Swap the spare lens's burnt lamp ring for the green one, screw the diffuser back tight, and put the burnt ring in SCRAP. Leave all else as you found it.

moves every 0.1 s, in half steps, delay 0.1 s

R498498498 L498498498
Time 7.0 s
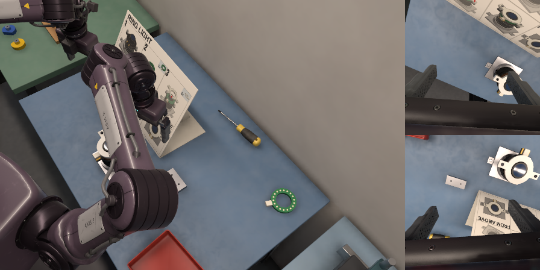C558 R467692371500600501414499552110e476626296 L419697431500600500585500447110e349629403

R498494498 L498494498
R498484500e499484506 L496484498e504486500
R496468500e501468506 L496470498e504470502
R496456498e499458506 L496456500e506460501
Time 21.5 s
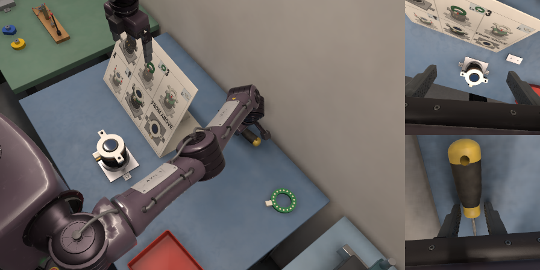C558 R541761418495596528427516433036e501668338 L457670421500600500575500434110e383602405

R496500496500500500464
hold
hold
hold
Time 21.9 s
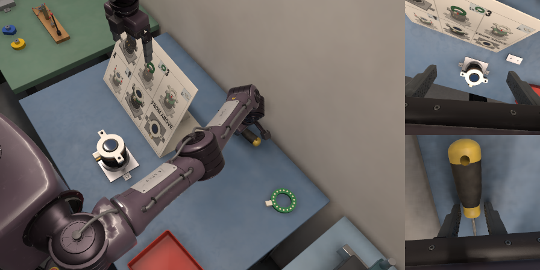C558 R541761418495596528427515433036e500668338 L457670421500600500575500434110e383602405

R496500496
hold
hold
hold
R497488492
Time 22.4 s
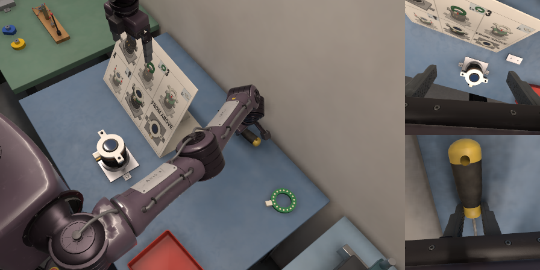C558 R541761418495596528427515433025e501668338 L457670421500600500575500434110e383602405

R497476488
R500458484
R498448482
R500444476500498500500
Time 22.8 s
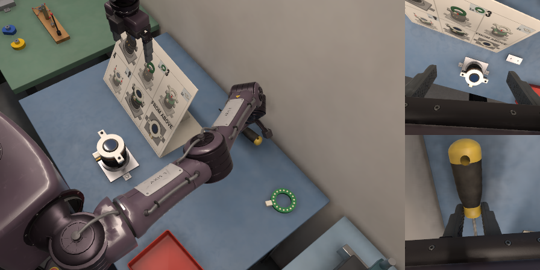C558 R542755416495596528427516433026e504664335 L457670421500600500575500434110e383602405

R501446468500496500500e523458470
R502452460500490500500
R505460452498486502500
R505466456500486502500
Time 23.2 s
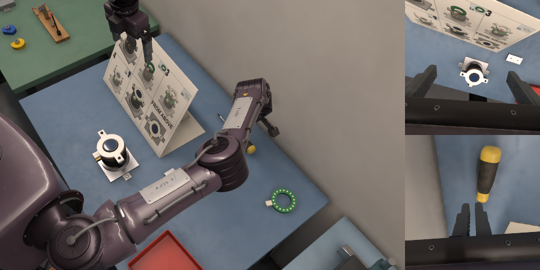C558 R543745409494596528431516430001e511654326 L457670421500600500575500434110e383602405

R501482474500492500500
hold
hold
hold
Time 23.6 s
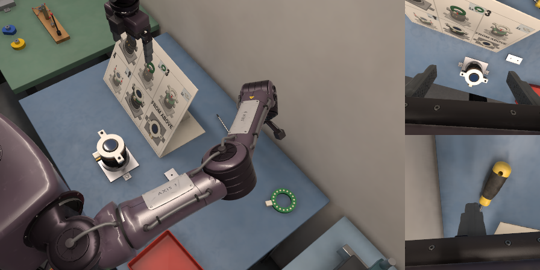C558 R544741404492596527434516426000e513650321 L457670421500600500575500434110e383602405

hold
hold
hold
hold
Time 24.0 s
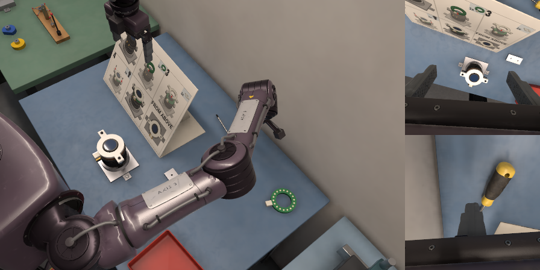C558 R544742405492596527434515426000e513650321 L457670421500600500575500434110e383602405

R494502495500504500540
R492506495498510502540
R489512491496514504540
R485516490493518505540
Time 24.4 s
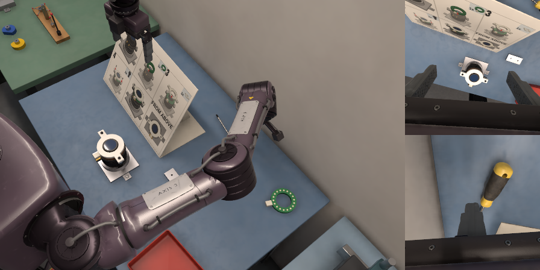C558 R543743404493596526431514429003e513651320 L457670421500600500575500434110e383602405

R485518486493522505540
R485518486493522505527
R484518484493524505500
R483518486491524505500
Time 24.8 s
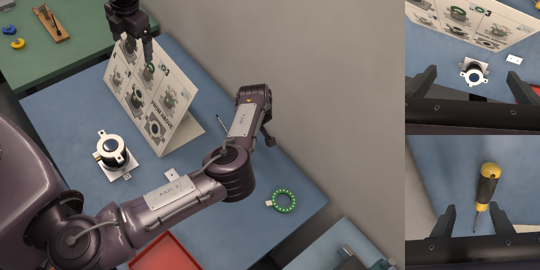C558 R540747401492597523420507441052e514653320 L457670421500600500575500434110e383602405

R483516486493522507500
R483516488493520505500
R487514489496516504500
R489508493498510504500
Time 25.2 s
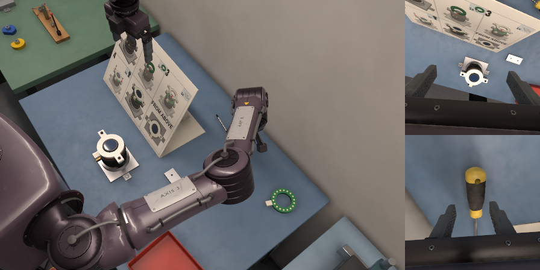C558 R537751399492598519411501455052e514656320 L457670421500600500575500434110e383602405

R492504495498506502500
R494500497
hold
hold
hold
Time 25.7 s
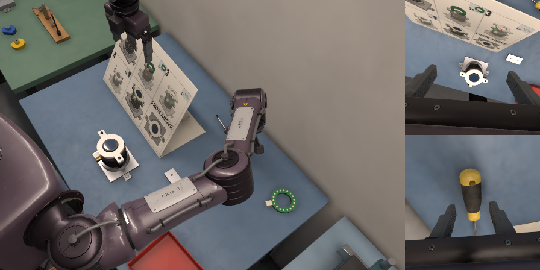C558 R536752398491598518409499458052e514657320 L457670421500600500575500434110e383602405

hold
R496498500
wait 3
R496504500500500500492
R496508502
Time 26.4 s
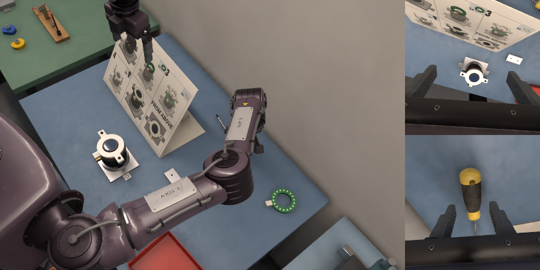C558 R536752399491598518409500458052e514657320 L457670421500600500575500434110e383602405

R494514501
R494518503
R496522504
R498524502
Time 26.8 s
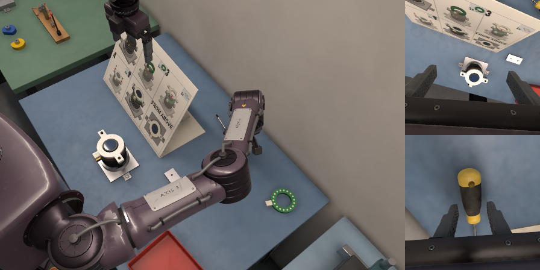C558 R536757400491598518409499458044e513660323 L457670421500600500575500434110e383602405

R496522502
R494518501
R496514502
R496510502
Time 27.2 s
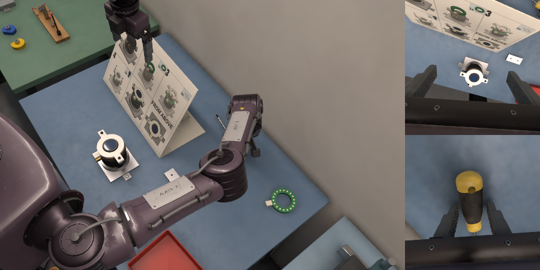C558 R535762400491598518409499458044e512663324 L457670421500600500575500434110e383602405

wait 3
R496498498500500500460
R496498498500500500460
R496498498500500500460
hold
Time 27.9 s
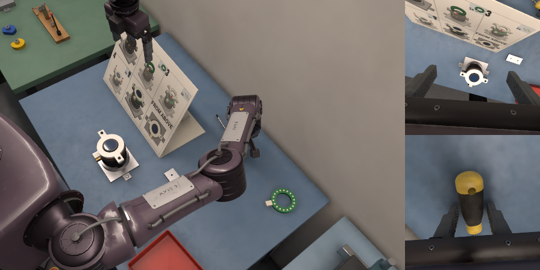C558 R535762401491598518409499458044e512663325 L457670421500600500575500434110e383602405

hold
R498498498500500500467
hold
hold
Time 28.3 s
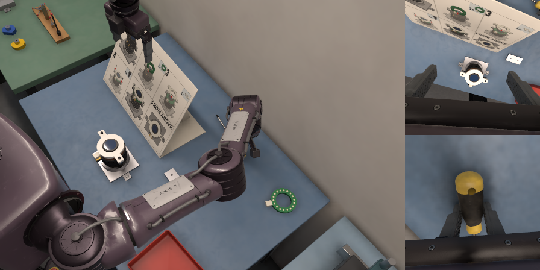C558 R535762401491598518409499458032e512663325 L457670421500600500575500434110e383602405

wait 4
R496494498
R496488496
R498480496
R499476494
R499472492
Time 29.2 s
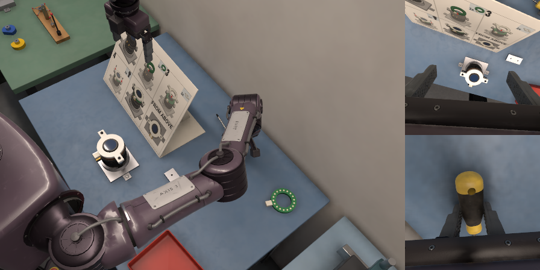C558 R535760400491598518409499458032e512662324 L457670421500600500575500434110e383602405

R499470490500498500500
R497470488500494500500
R497470486500492500500
R498472484500490500500e500476496
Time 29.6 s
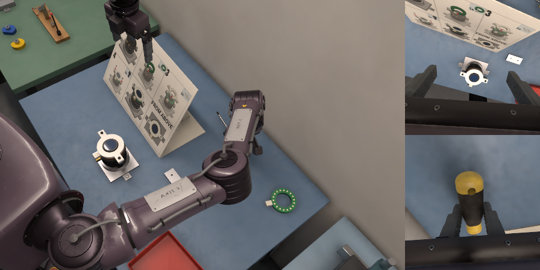C558 R536754399491598518410500456032e514659321 L457670421500600500575500434110e383602405

R498472482500488500500e498480496
R498474482500488500500e505486492
R498476482500488500500
R500476484500488500500
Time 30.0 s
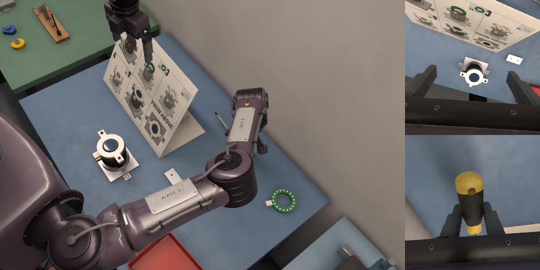C558 R536749395489598517414500449032e515654317 L457670421500600500575500434110e383602405

R499478486500490500500
R499482490500492500500
R499484492500494500500
R497490494500496500500
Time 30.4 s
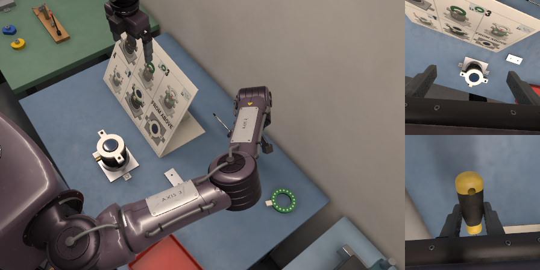C558 R537745392488598516418500442032e516651315 L457670421500600500575500434110e383602405

hold
hold
R498498500
hold
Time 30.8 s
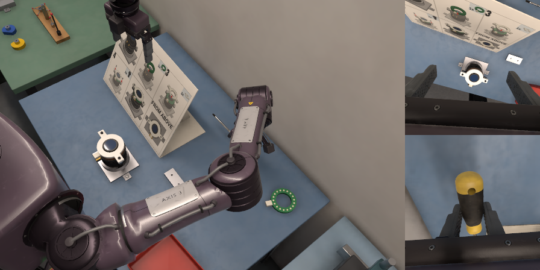C558 R537744392488598516419499441032e516650315 L457670421500600500575500434110e383602405

R496496498 L496500498500500500460
R494492495502494502500 L496498496500506500460
R493486493506486505500 L497498492500512500460e507496487
R489482487509480507500 L497500488500518500500e504490478
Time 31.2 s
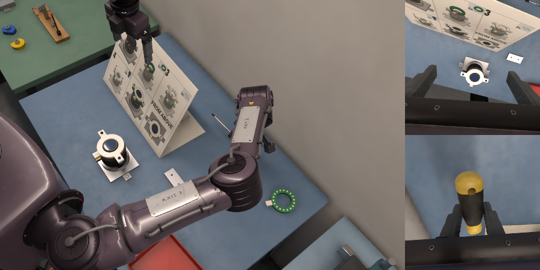C558 R536743392486598516421499438032e516650314 L457670420499600500573500432110e383601405

R486480480509474507500 L498500482500524500500e502486476
R484476478511470509500 L498500480500528498460e500486478
R482476478511468511500 L498500484500530498500e502490484
R484474478513468509500 L497500486500530500500
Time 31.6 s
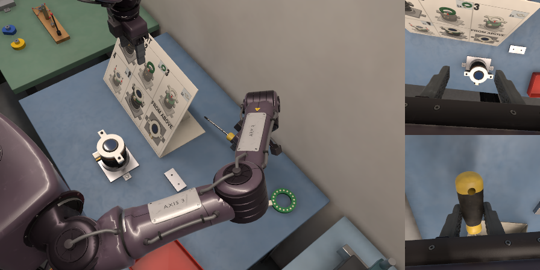C558 R533738387474595520438500421032e518648307 L458670416500600500556500417066e381598399

R484476480513468509500 L495500485500528500500
R482476480515468510500 L496500483500530500500
R480474480517468510500 L498498482500530500500
R478476480517468508500e502488484 L496498479500530500500
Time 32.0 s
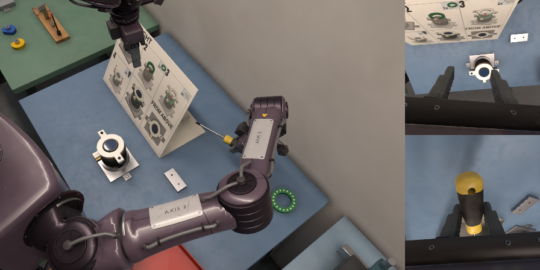C558 R531734384464591523456505410032e519646303 L458670414499600500539501408056e381597398

R478476482517470508500e502488484 L496498481500530500500
R480474484519470508500e501492486 L496500483500530500500
R480476484521470506500 L498500484500530500500
R480478484521472506500 L500498484498530498500
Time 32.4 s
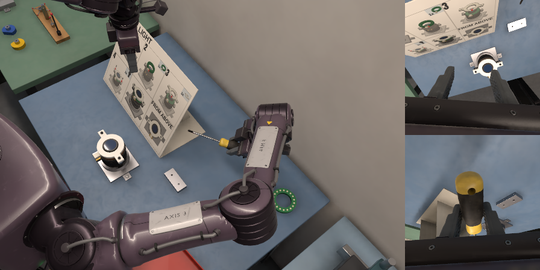C558 R526728379452584526481519404032e520643296 L458670409499600501514501401056e380595396

R480478484521472506500 L500500482498530498500
R479476486524472504500e504508484 L496500481500528500500
R479478486524474504500 L496498481500528500500
R479480486526474505500 L498498482500530500500
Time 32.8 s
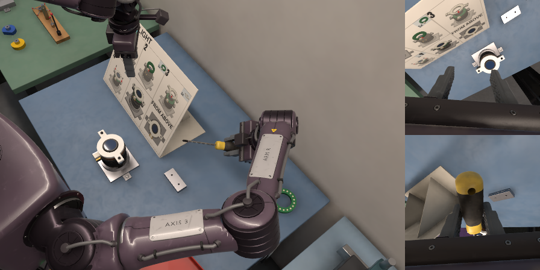C558 R523725377444578529497533406032e520644292 L458670406499600500495500400056e379595395

R477478488526474505500 L496500483500530500500e508504503
R477478490526476503500 L496500483500530500500e509508509
R477478492528476501500 L495500485500530500500
R477478492528476501500 L498500484500530500500
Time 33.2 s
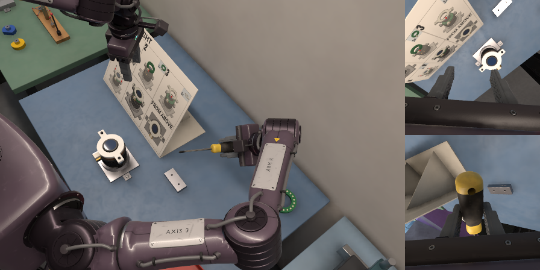C558 R519720374437570532514551415032e521644287 L458670402500600500471500404056e379595395

R477480490528478501500 L498498482500530500500
R477480490530480501500 L500500482500530500500
R475480491530480499500 L500502484500530500500
R475480493530480499500 L500502484500528500500
